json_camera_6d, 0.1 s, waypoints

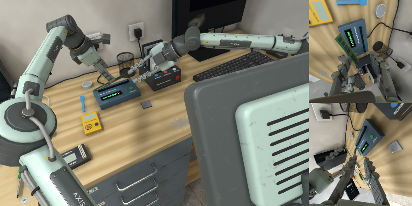R -69 -105 747, -76 37 54, 50 86 11, 24. L -181 -119 764, 28 34 90, -47 -76 44, 60. Camera 579, -4 -73 -68
{"right": {"position": [-0.069, -0.105, 0.747], "rotation": [0.418, -0.356, 0.836, 0.501, 0.858, 0.115], "gripper": 0.024}, "left": {"position": [-0.181, -0.119, 0.764], "rotation": [-0.836, 0.546, 0.048, -0.474, -0.764, 0.439], "gripper": 0.060}}

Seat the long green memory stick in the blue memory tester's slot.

{"right": {"position": [-0.095, -0.129, 0.770], "rotation": [0.424, -0.219, 0.879, 0.557, 0.828, -0.062], "gripper": 0.024}, "left": {"position": [-0.181, -0.119, 0.765], "rotation": [-0.834, 0.549, 0.049, -0.474, -0.759, 0.445], "gripper": 0.060}}
